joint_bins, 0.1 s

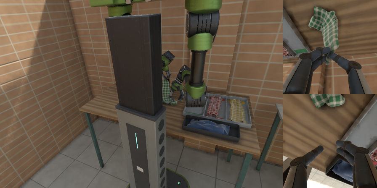R joints -28 -5 105 39 -108 81, 347 -10 122, 3 0 -100, 72 -69 2, 32, tips 0 -25 145, 12 24 146, -12 24 147. L joints -19 1 113 -43 -101 -88, 509 160 214, 28 -4 -96, 16 99 0, 0, tips 0 4 142, 12 -7 145, -12 -6 145. Torso joints 798. Base. Camera -681 -432 771, 71 53 -47, 56 -83 -8

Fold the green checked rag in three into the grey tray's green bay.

126 133 121 128 128 125 66 128 128 128 128 128 128 128 128 128 131 132 120 129 130 127 0 128 128 128 128 128 128 128 128 128 128 128 128 128
